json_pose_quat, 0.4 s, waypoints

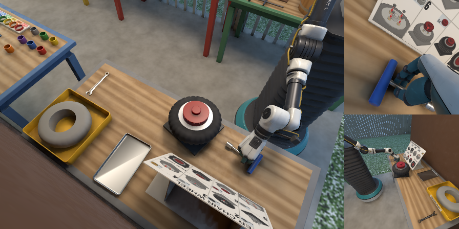R 601 -307 18, 0 0 -100, 90 -43 0, 4, tips 15 36 125, 24 54 126, 7 55 125, -10 42 56, -22 41 51. Base. Camera 974 -519 887, -49 -15 -86, -28 96 -1
{"arm": {"position": [0.601, -0.307, 0.018], "rotation": [0.001, -0.845, -0.535, -0.001], "gripper": 0.004, "thumb": [0.015, 0.036, 0.125], "index": [0.024, 0.054, 0.126], "middle": [0.007, 0.055, 0.125], "ring": [-0.010, 0.042, 0.056], "little": [-0.022, 0.041, 0.051]}, "base": [0.000, 0.000, 0.000]}

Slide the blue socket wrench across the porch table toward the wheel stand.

{"arm": {"position": [0.602, -0.307, 0.015], "rotation": [0.001, -0.847, -0.531, 0.000], "gripper": 0.000, "thumb": [0.017, 0.052, 0.119], "index": [0.022, 0.046, 0.123], "middle": [0.006, 0.047, 0.122], "little": [-0.021, 0.040, 0.052]}}
